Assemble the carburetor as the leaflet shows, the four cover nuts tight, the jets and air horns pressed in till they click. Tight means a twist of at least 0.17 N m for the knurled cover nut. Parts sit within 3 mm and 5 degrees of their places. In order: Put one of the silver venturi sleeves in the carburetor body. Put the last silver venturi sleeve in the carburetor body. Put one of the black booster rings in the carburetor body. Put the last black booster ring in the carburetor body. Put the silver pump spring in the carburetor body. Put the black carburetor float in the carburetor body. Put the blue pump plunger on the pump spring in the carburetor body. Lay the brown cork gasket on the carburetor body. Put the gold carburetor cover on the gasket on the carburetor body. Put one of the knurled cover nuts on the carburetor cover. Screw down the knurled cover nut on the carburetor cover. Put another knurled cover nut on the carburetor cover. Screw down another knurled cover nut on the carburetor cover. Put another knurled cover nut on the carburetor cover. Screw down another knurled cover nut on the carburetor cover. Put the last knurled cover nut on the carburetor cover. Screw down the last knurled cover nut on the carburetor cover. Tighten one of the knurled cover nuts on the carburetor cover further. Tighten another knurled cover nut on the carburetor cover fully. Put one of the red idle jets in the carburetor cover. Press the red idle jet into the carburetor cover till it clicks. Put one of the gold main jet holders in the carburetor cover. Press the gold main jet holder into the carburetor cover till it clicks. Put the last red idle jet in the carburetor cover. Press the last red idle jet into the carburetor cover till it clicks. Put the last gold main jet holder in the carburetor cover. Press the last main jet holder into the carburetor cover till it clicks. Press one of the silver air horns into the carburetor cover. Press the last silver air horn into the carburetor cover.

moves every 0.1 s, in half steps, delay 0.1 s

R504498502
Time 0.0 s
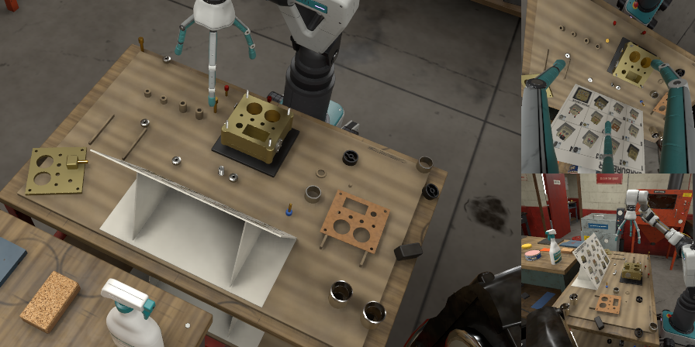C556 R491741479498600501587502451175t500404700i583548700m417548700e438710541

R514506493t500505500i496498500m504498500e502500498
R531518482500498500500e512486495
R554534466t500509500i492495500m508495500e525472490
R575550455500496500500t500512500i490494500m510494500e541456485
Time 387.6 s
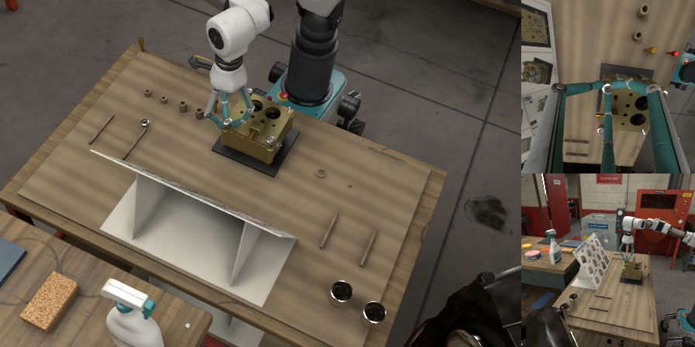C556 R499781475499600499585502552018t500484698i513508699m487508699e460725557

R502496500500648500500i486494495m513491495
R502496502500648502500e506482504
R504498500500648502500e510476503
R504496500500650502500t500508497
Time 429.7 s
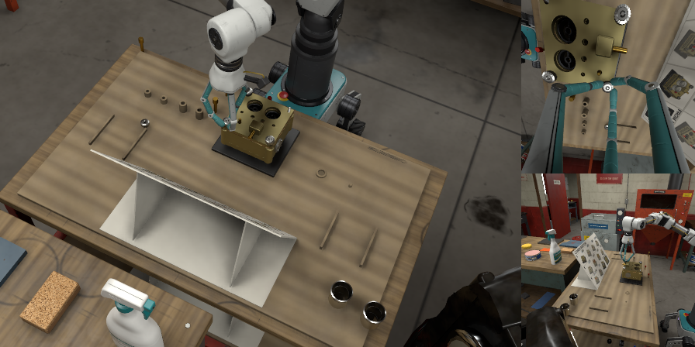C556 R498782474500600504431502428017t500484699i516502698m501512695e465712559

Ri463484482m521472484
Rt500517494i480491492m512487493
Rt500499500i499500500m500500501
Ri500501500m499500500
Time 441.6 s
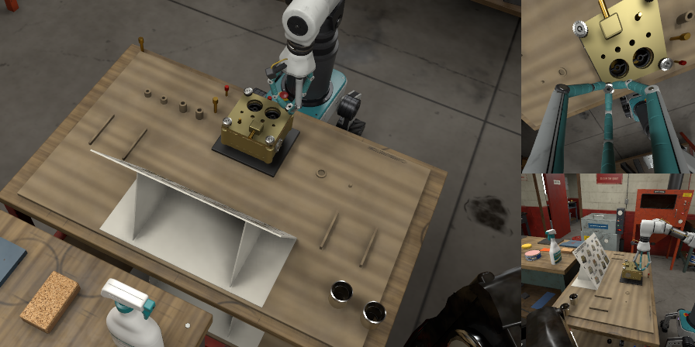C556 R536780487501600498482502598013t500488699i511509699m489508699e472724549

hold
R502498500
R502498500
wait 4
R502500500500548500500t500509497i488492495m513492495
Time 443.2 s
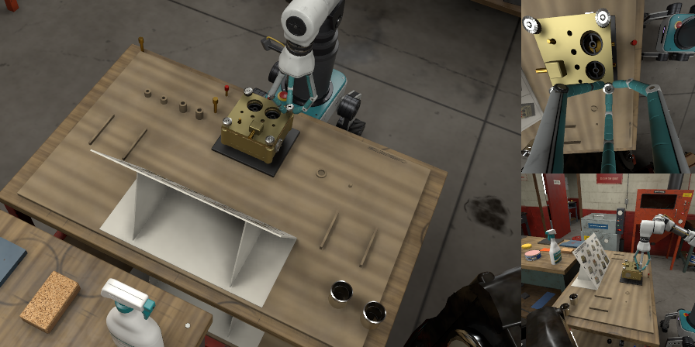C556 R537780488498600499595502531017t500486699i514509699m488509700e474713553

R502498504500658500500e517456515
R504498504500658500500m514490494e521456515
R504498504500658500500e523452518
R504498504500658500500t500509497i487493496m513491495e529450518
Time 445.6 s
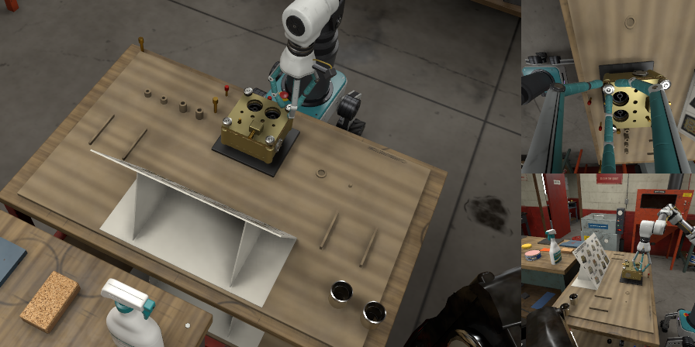C556 R538781486502600502426502433028t500481699i518512700m483512700e481699559

R502498502500346500500m499499500
R502498500500346500500t500499500e470556478
R502498500500348500500
R502500500500348500500e478550477
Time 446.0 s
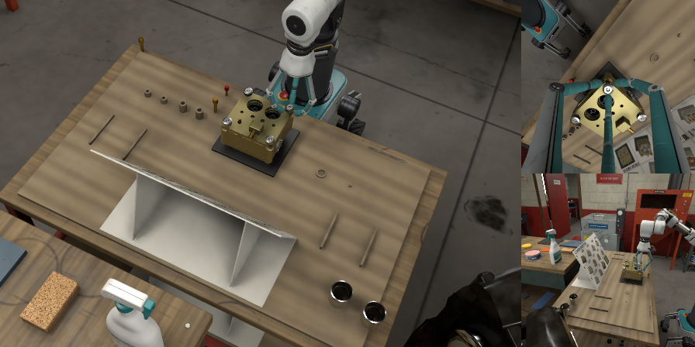C556 R538781486500600502500502400029t500479699i518511700m482511700e476707556

R502498500500346500500
R502498502500346500500e485550481
R502500502500346500500
R502500500500346500500e489548483
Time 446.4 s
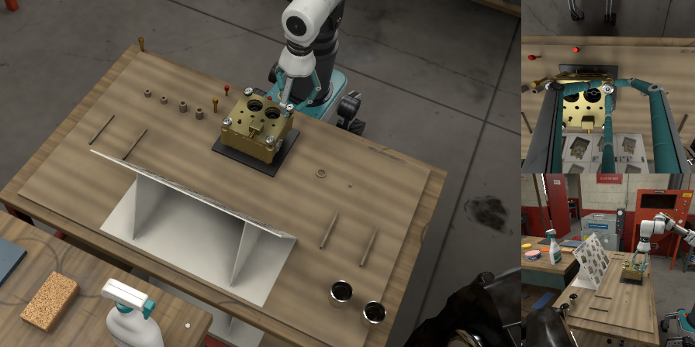C556 R538780487498600501575502433029t500479699i518511700m482511700e473715553

R502498500500346502500
R502498500498346502500e493540486
R504498502500348500500
R504498502500348500500e495538488
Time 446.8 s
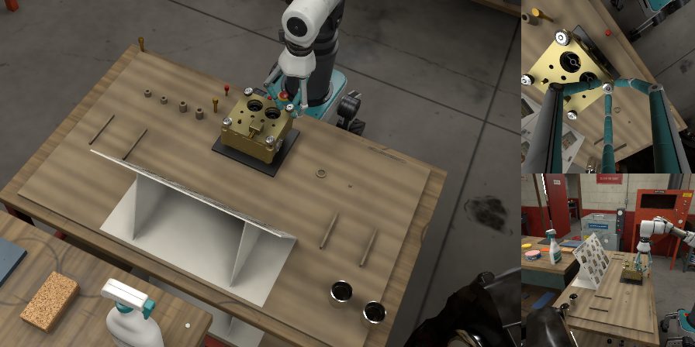C556 R538781487498600499599502511029t500479699i518511700m482511700e472721551

R502500502500348500500
R502500500500346500500e497538488
R502500502500346500500e499528490
R502498502500346500500e500506498
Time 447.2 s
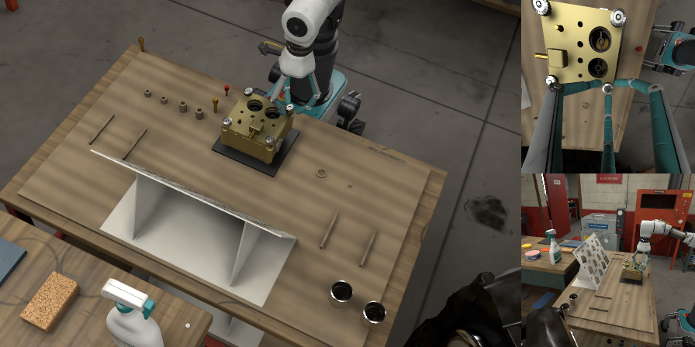C556 R537781488500600498559502581029t500479699i518511700m482511700e472727549

R502498502498346500500e500504498
R502496502498346500500
R502498502498346500500e499524492
R502500500500346500500
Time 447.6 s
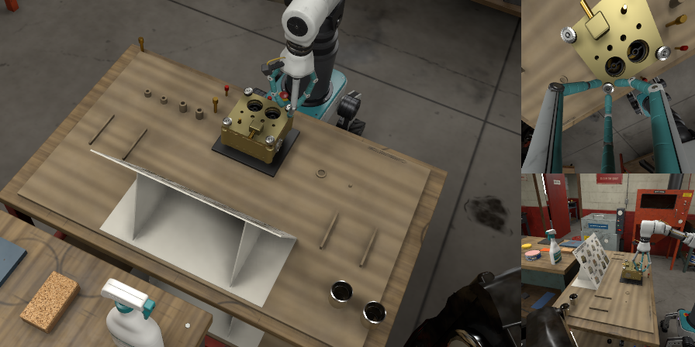C556 R536781487501600498479502598029t500479699i518511700m482511700e471728548

R502500500500354500500t500502501i497498500m502498500
R502498502500392500500t500504501i495497500m504497500
R504498502500436500500t500505500i495497500m504497500
Rt500502499i498499499m501499499
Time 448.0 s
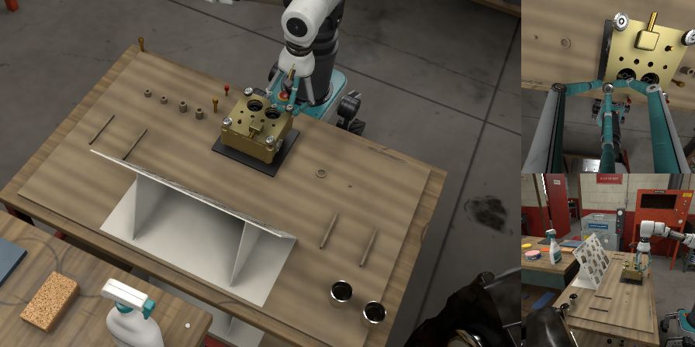C556 R536781487503600499424502565021t500483700i514508700m485508700e472732547

Rt500506498i493496497m506497498
Rt500508497i489493495m510495496
Rt500506499i491494497m508496498
Rt500507498i490493496m509495497
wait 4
R504496500
hold
hold
hold
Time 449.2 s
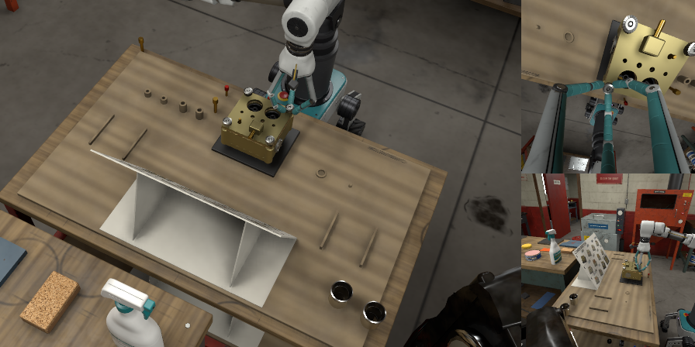C556 R536781487502600499421502562018t500485699i513508699m487508699e472732547

hold
R504498500500508500500e500494502
R504498500500550500500e498488504
R504498500500598502500i489493496m510494496e499470510
R504498500500636502500t500507498i487492495m511493496e503444516
R502498500500656502500t500508497i485492494m512491495e501440520
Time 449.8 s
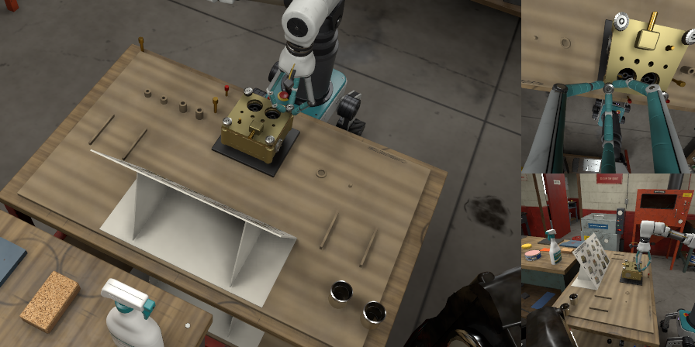C556 R536781487502600499443502582018t500485699i514508699m487509699e472728548

R502496500500662500500t500507498i486493495m510492496
R502498500498664500500t500506499i488494496m508493497e503456516
R502498500500664500500t500507498i486493495m510492496
R504496500500666500500t500508497i485492494m511491495e509454515
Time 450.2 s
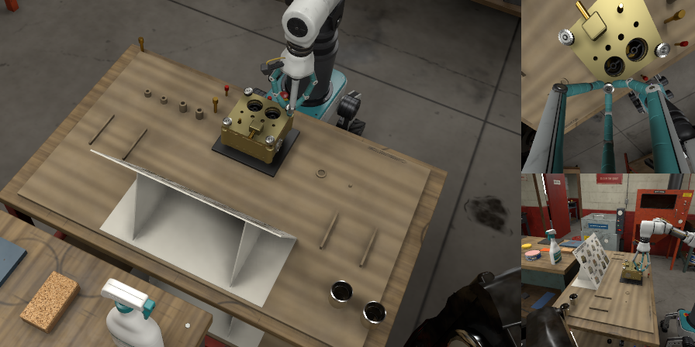C556 R537781487500600498527502596018t500485699i514508699m488508699e473719551

R504498500500666500500t500509497i484492494m512491495
R502496500500666500500
R502496502500664502500i484493495
R502496502500664500500
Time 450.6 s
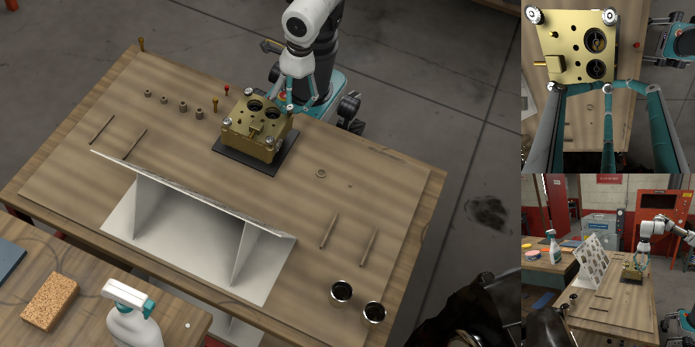C556 R537781488498600499592502539017t500485699i514507699m488507698e474713553

R504498502500664500500e515458517
R502498502500666500500
R502498502500666500500e525452516
R502498502500666500500
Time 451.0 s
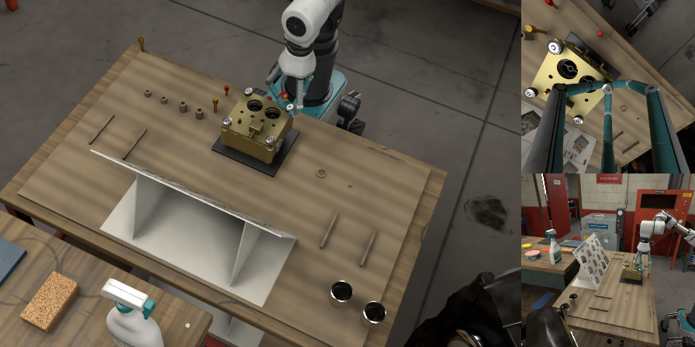C556 R538781487498600501588502452017t500484699i513508699m487507699e477706556

R502496502500664500500e529450520
R502496502500664500500
R504496502500664500500e545444521
R502498502500666500500
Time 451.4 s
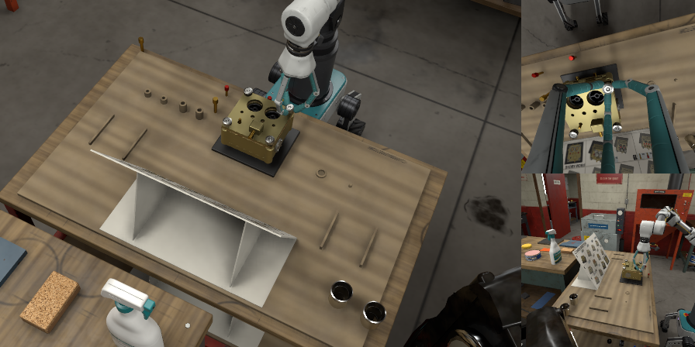C556 R538781486499600502517502402017t500485699i512508699m486507699e482697560

R502498500500666500500e554448522
R502498502500666500500i487492494m514493494
R502498502500664502500e531476510
R504498502500664502500e516490503
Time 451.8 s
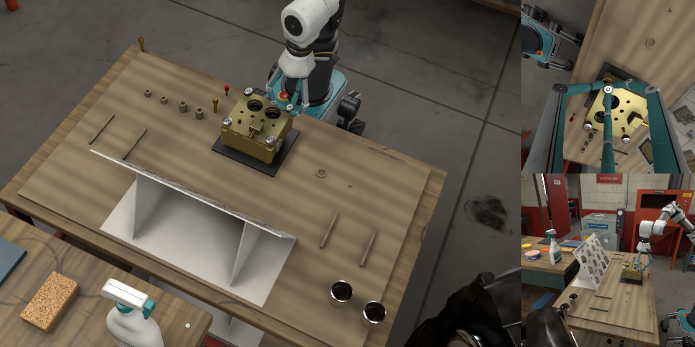C556 R537781486501600502433503426017t500485699i513508699m487508699e490689563

R504498500500664500500e512494501
R504498500500656500500t500506498i489494496m510494496
R504498500500616500500t500502499i496498499m503498499
R504498500500560502500t500499500i501500500m499500500e504502498
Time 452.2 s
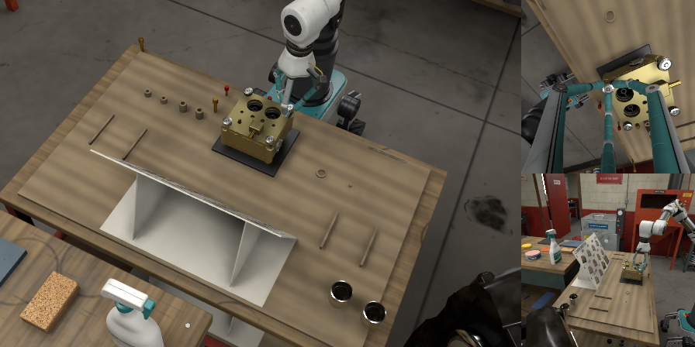C556 R537781486503600501400503503018t500485699i513508699m487508698e493687564

R504498500500484500500t500499500i501501500m499500500
R502498500500418500500t500498500i501501500m499500500
R502498500500376500500t500497500i501501500m498500500
R502498502498356500500i502501500m498501500
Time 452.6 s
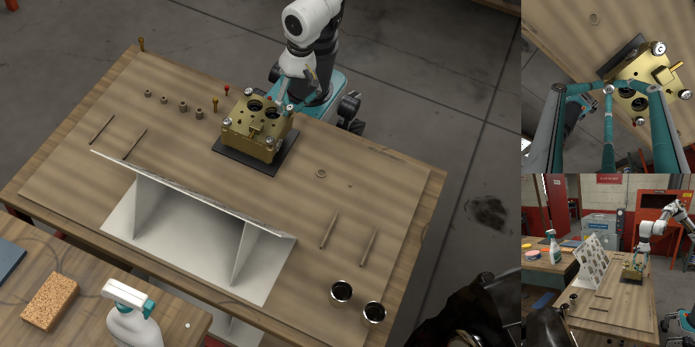C556 R537781486503600501400503495022t500483699i515510700m485509699e488692562

R502498502498350500500e448558473
R500498502500348500500
R502498500500348500500t500499500i501500500e462554478
R502498500500346500500
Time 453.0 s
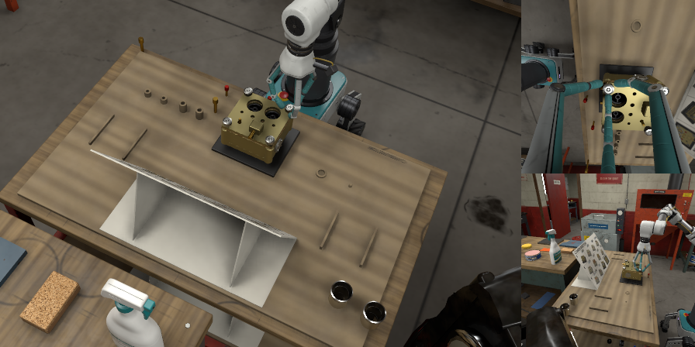C556 R538781486501600502435502424026t500481699i517511700m483510699e480700558

R502498500500346500500t500499501m499500501e470556478
R500498500500346500500t500499501
R502498500500348500500e479552479
R502498500500348500500
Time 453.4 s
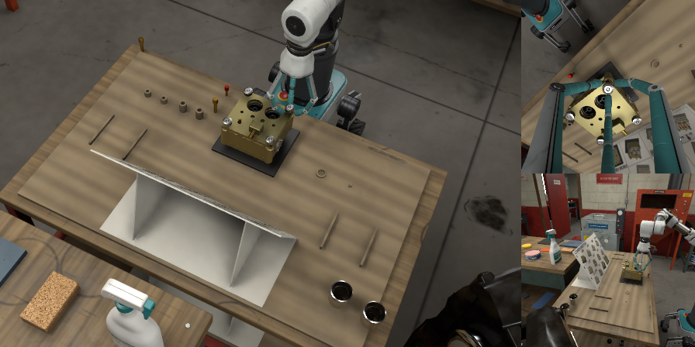C556 R538781486499600502514502401028t500479700i518510700m482510700e475709555

R504496502500346500500e489538485
R504498502500346502500e493536484
R502500500500346502500e495532486
R504500500500346500500
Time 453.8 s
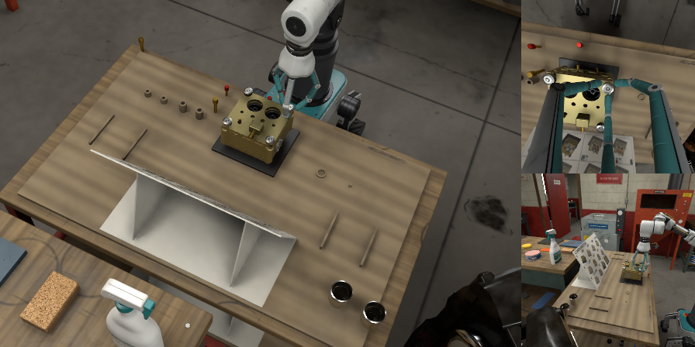C556 R538781487498600501583502444028t500479700i518510700m482510700e474714553

R502500500500346500500e491542485
R502498502500346500500
R502498502500346500500e491540489
R502498502500348500500
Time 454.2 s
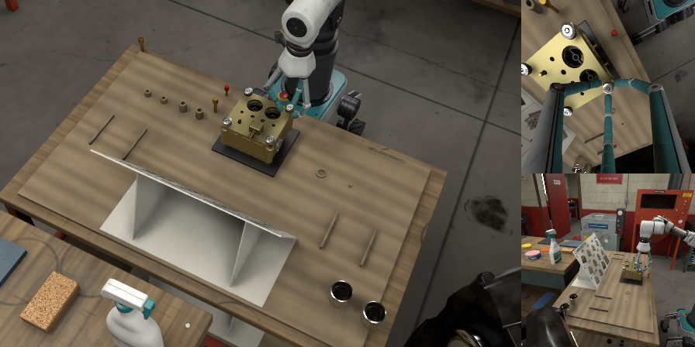C556 R538781488498600499597502524028t500479700i518510700m482510700e472720551

R504498500500348500500
R504500500500346500500e499540486
R502500500500346500500
R504498502498346500500e498520494
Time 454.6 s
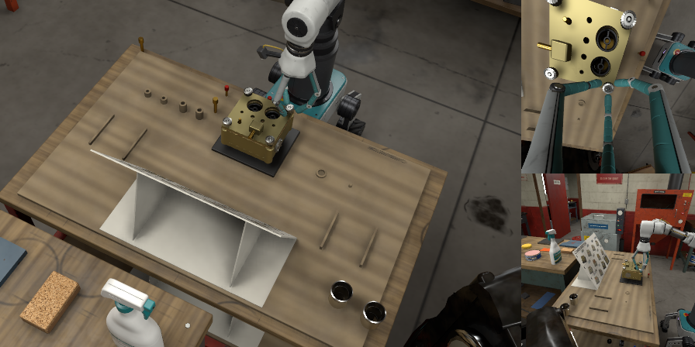C556 R537781487500600498547502588028t500479700i518510700m482510700e472726549

R504498502498346500500
R504498502498346500500e500518494
R502498502500346500500
R502498502500354500500t500504500i497498500m503498500
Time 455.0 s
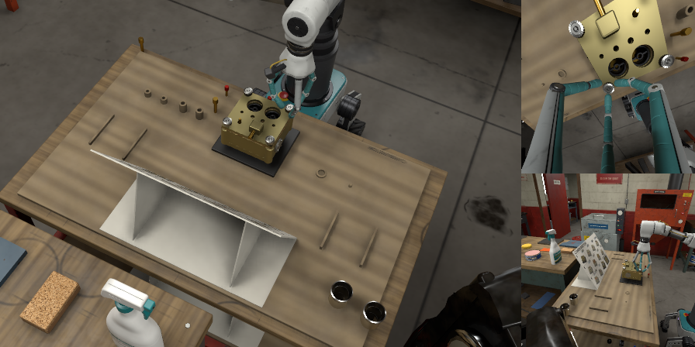C556 R536781487502600498466502594028t500479700i518510700m482510700e472729548

R502498502500392500500t500506500i496497500m505497500e502520494
Rt500506500i496497500m505497500
Rt500503499i496498499m504498499
Rt500506497i492495496m509495496
